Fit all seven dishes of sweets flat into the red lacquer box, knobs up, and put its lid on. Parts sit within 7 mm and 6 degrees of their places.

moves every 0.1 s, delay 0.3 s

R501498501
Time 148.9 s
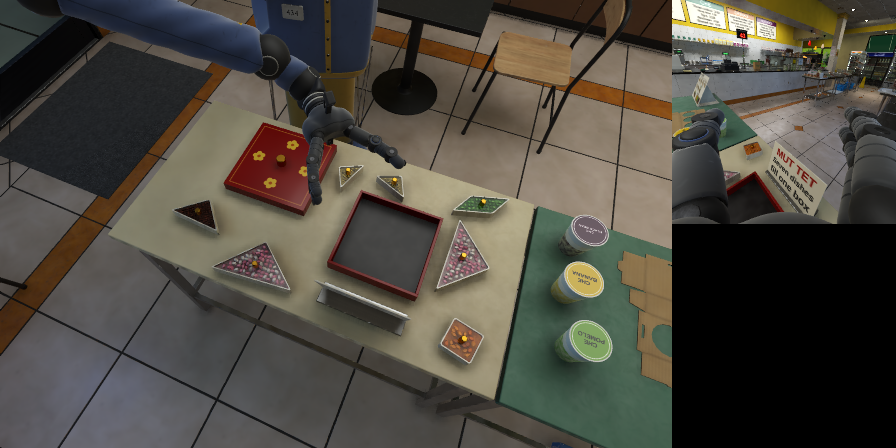C561 R508657362542507409409500458152t500408677i515590678m485590678e364602436

hold
R502495502e499497500
R502490502e499492500
R502485502e498488500
R501483501e498486500
R501480501e498483500
R502476501e498480501
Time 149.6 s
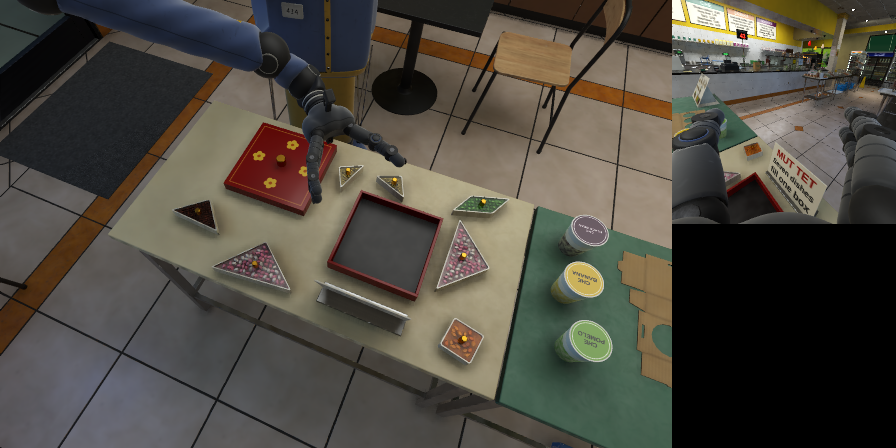C561 R508655362542507409409500458152t500408677i515590678m485590678e364600436

R502472502e498479502
R502476502e498481501
R501478502e498482500
R501479501e498481500
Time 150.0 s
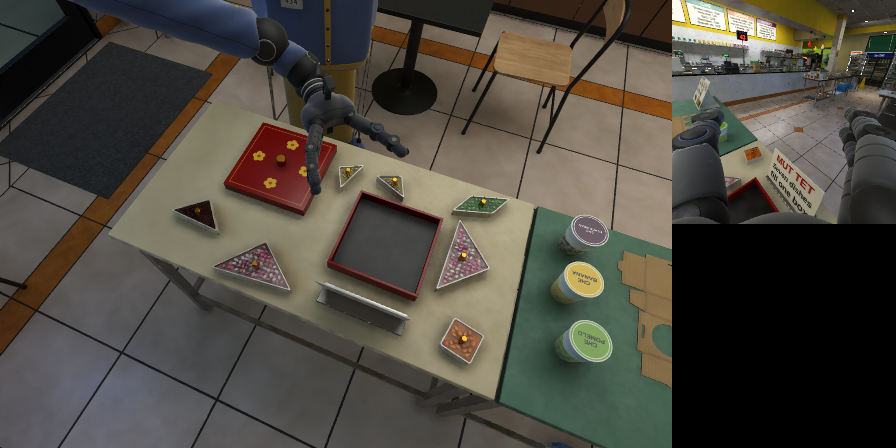C561 R508647362542507409409500458152t500408677i515590678m485590678e364592436

R502478501e498481500
R502478502e498481500
R502477502e498480500
R501477502e498480501
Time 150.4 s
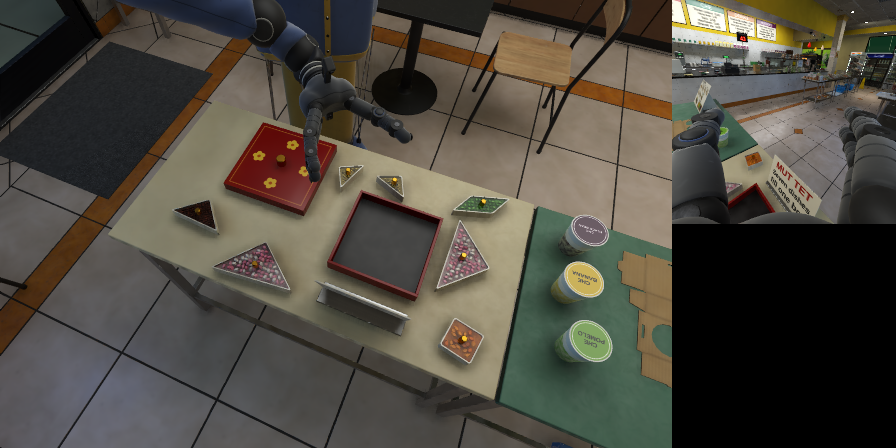C561 R508637362542507409409500458152t500408677i515590678m485590678e364583437

R501478501e498481501
R502479501e498482500
R502478501e498481500
R502478502e498481500
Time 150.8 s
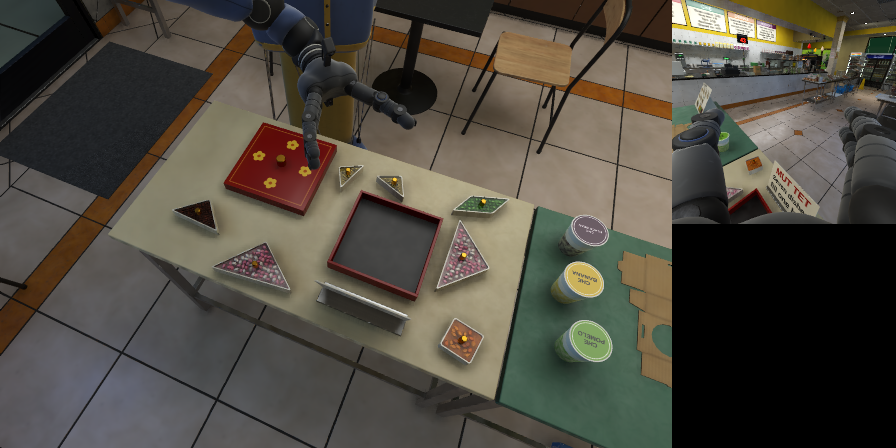C561 R508628362542507409409500458152t500408677i515590678m485590678e364573437

R502479502e498482500
R501479502e498482500
R501478502e497481501
R502478502e498482500
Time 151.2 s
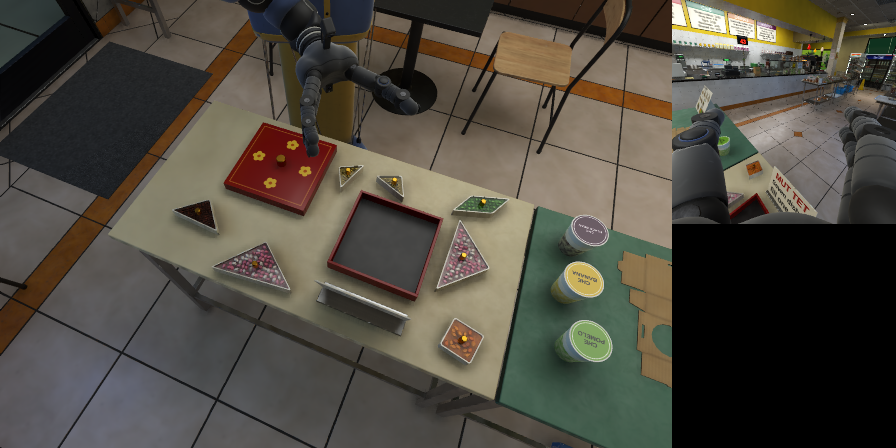C561 R508619362542507409409500458152t500408677i515590678m485590678e364564437

R502478501e498481500
R502478501e498480500
R502476502e498479501
R502478502e498481501
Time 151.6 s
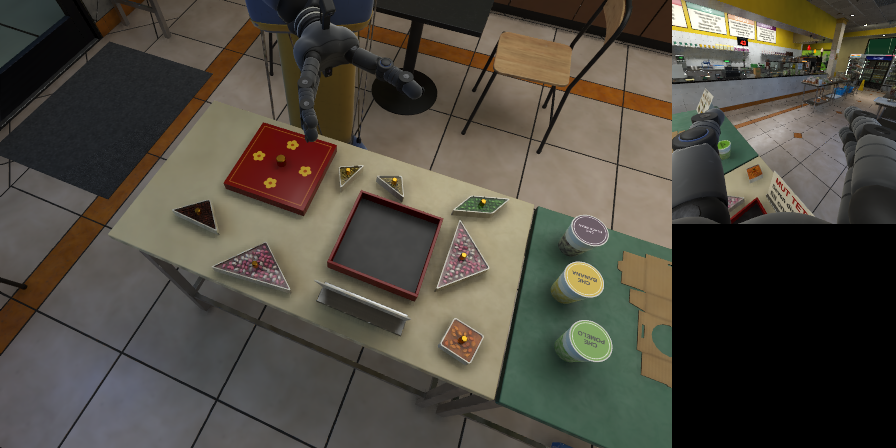C561 R508610363542507409409500458152t500408677i515590678m485590678e364556437

R501480502e497483500
R501479501e497482500
R502477501e498480500
R502478502e498480500
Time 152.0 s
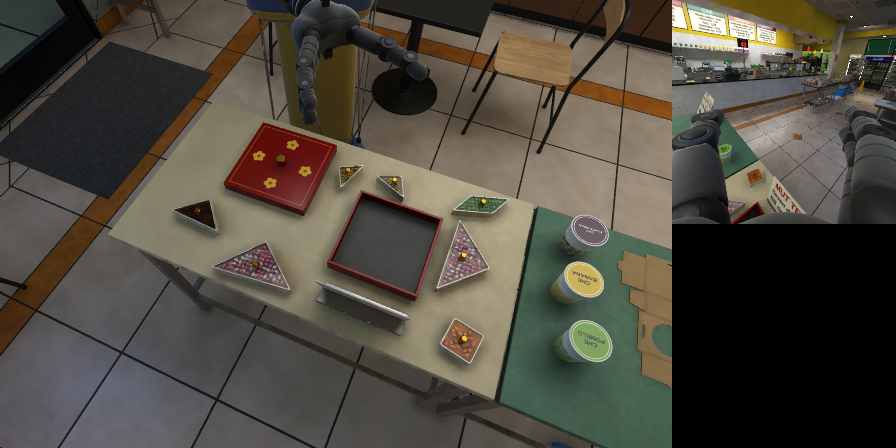C561 R508601362542507409409500458152t500408677i515590678m485590678e364546437

R502477502e498480501
R502478502e497482501
R502481502e497484500
R501484502e498484499
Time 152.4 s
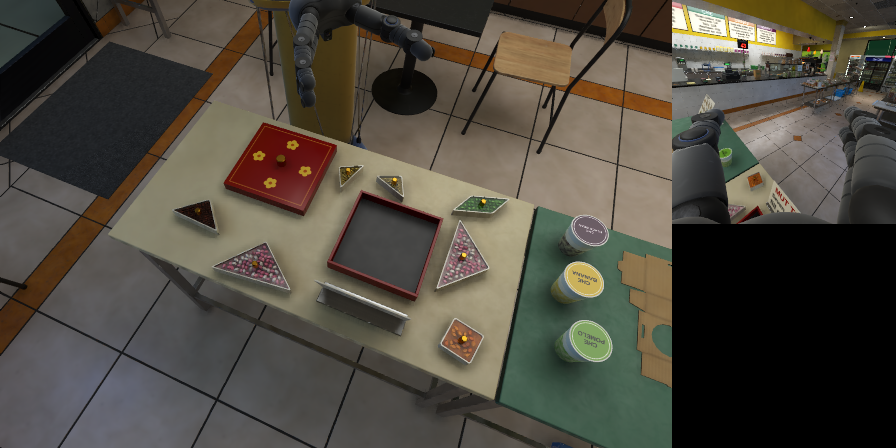C561 R508592362542507409409500458152t500408677i515590678m485590678e364537437

R502488502e498487499
R502493502e498494500
hold
hold
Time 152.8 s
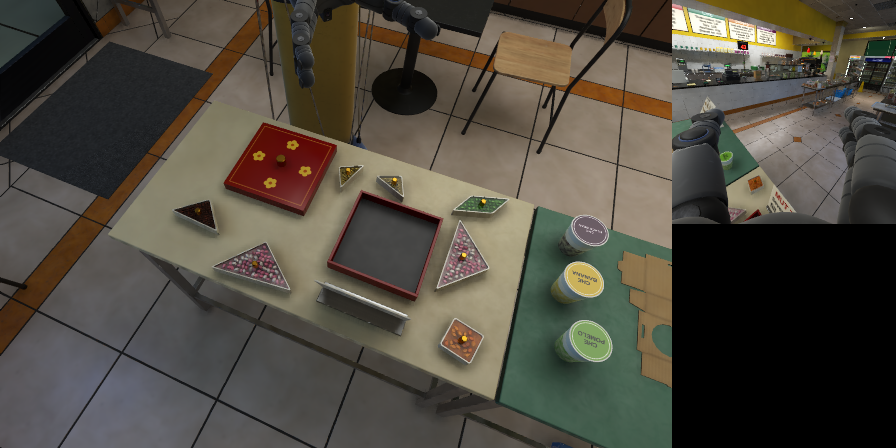C561 R508584362542507409409500458152t500408677i515590678m485590678e364529436

hold
hold
hold
B501504500
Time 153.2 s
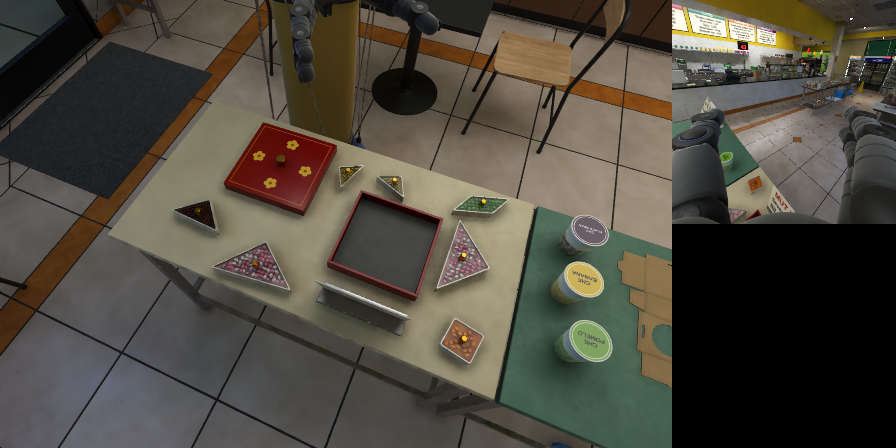C561 R508583362542507409409500458152t500408677i515590678m485590678e364527436

B502513500
B503524500
B505534500
B506544500
B507553500
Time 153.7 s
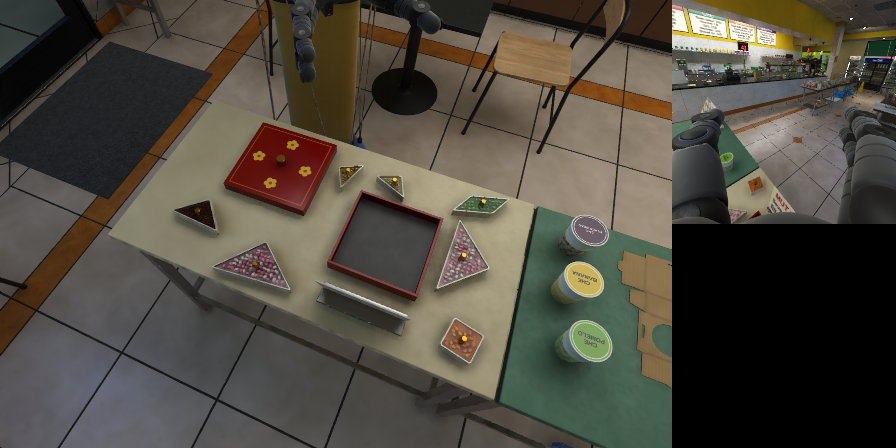C561 R509582362542507409409500458152t500408677i515590678m485590678e367527436

B508559500
B509562500
B509564500
B509564500
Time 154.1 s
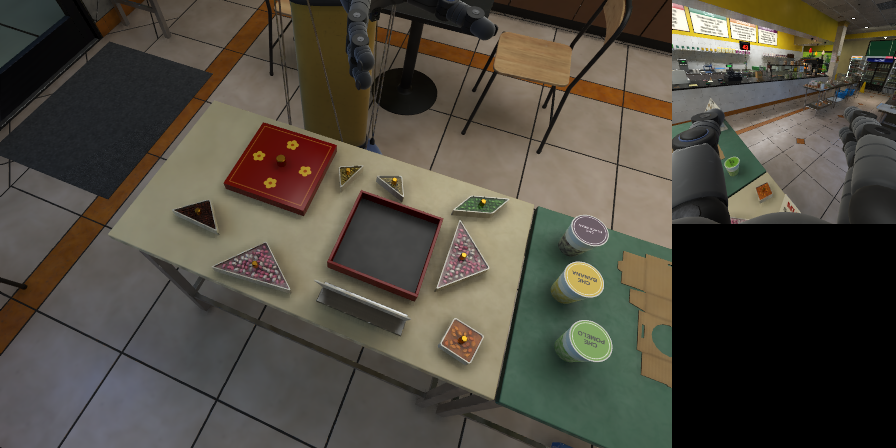C561 R530583359542507409409500458152t500408677i515590678m485590678e386527432

B509561500
B508557500
B507551501
B506542501
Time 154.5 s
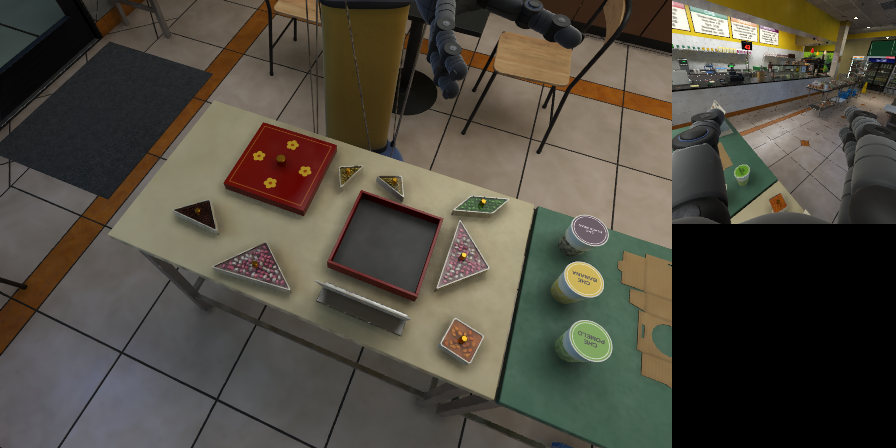C561 R557583355542507409409500458152t500408677i515590678m485590678e412527428

B504532500
B503522500
B502511500
hold
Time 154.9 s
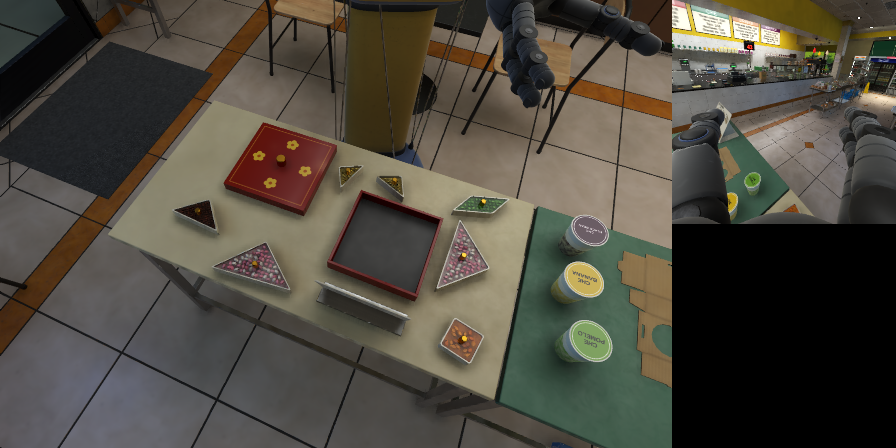C561 R580583351542507409409500458152t500408677i515590678m485590678e434527425

R499498501
hold
hold
hold
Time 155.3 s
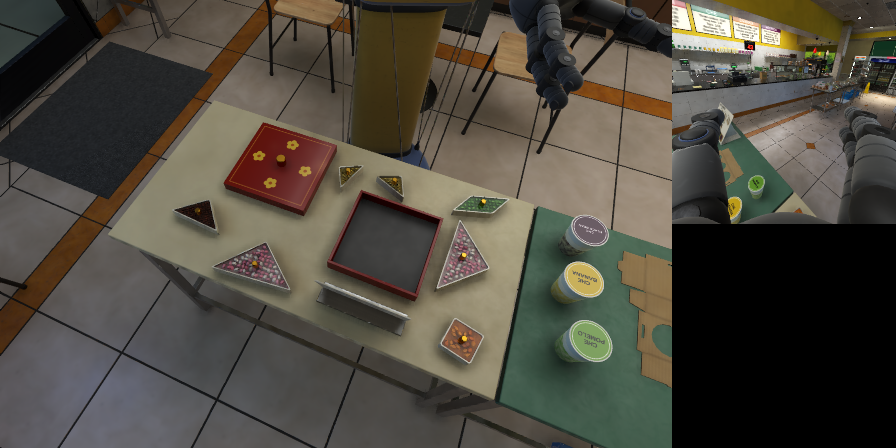C561 R585582350542507409409500458152t500408677i515590678m485590678e440527424

R504502502500501501500t500506500i500494500m500494500
R501506502501502501500t500512500i500488500m500488500
R501516503503505503500t500511500i500489500m500489500e521496492
R502524503505507504500t500509499i500490499m500490499e540487489
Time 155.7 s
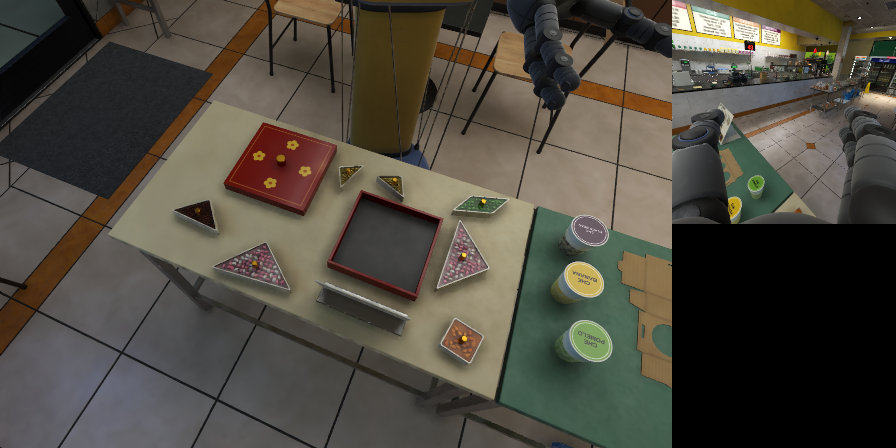C561 R585582350542507409409500458152t500408677i515590678m485590678e441527424

R505527503505509505500t500507499i500489499m500489499e553486486
R505529504506510505500t500506500i500489500m500489500e562486485
R504528503506510505500t500506500i500488500m500488500e566485488
R503531503507511505500t500507500i500487500m500487500e569493488
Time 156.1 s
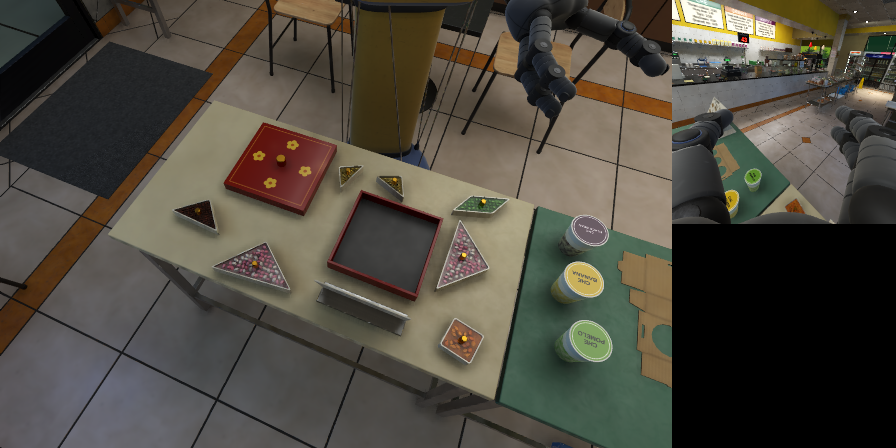C561 R585590350537512408407499463133t500421677i515577678m485577678e450525421

R502540504509514505500t500508500i500488500m500488500e573505485
R502546504510516506500t500508500i500488500m500488500e579507488
R504546503510516506500t500509500i500488500m500488500e581496498
R504544504509515505500t500509500i500488500m500488500e577490506
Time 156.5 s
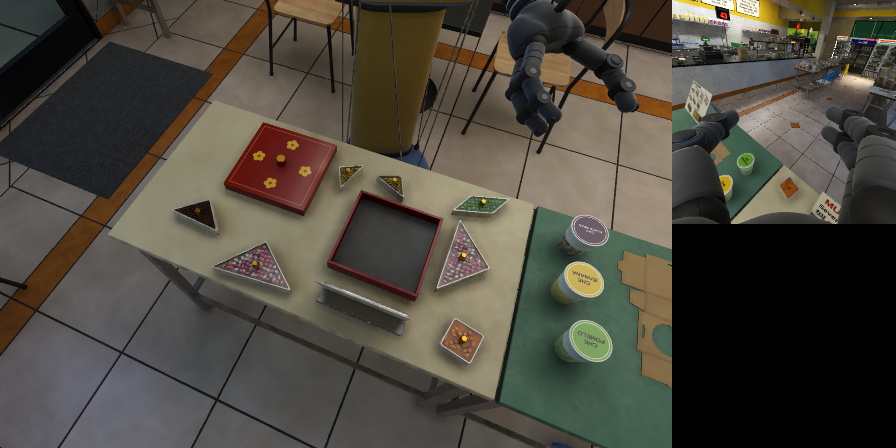C561 R586604351524522405403495474110t500429677i515562678m485562678e475520416

R504545506510515504500t500510500i500488500m500488500e574489511
R503548506512516504500t500510500i500488500m500488500e572491515
R503550505513516503500t500510500i500488500m500488500e567497516
R503552504513516502500t500511500i500488500m500488500e549515504
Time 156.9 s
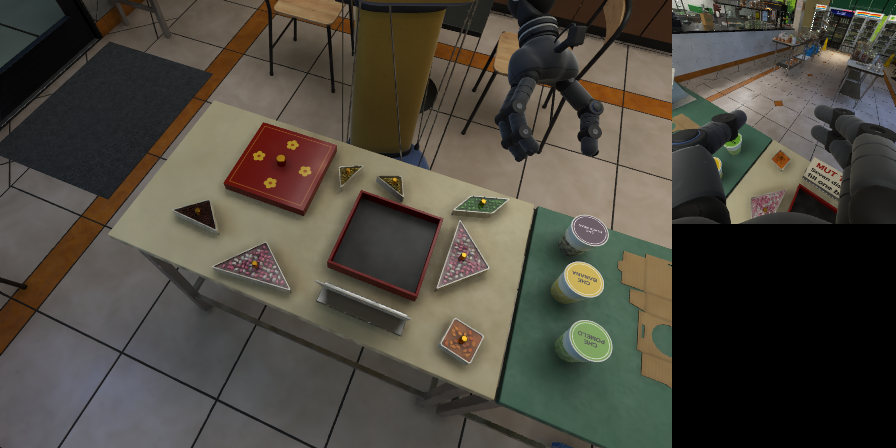C561 R586624352503536407401491493085t500440677i515547678m485547678e508519414

R503551503513515501500t500512500i500488500m500488500e528533491
R502551502513515501500t500512500i500495500m500495500e516542484
R501551501513514500500t500512500i500495500m500495500e511544484
R501550501513514498500t500512500
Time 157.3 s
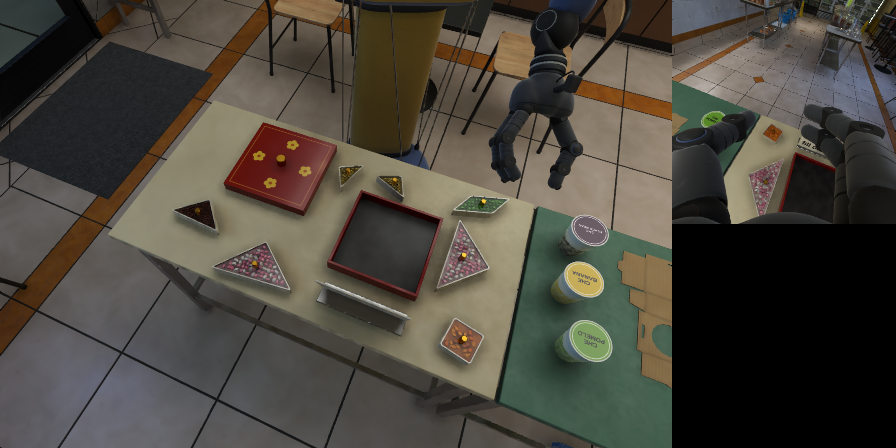C561 R586647354481551416402486514059t500452677i515533678m485533678e536519420

R502550502512514497500t500502500
R502551503511514497500t500508498i500492498m500492498
R501551503511514497500t500505500i500499500m500499500
R500551502511514495500t500508498i500496499m500496499
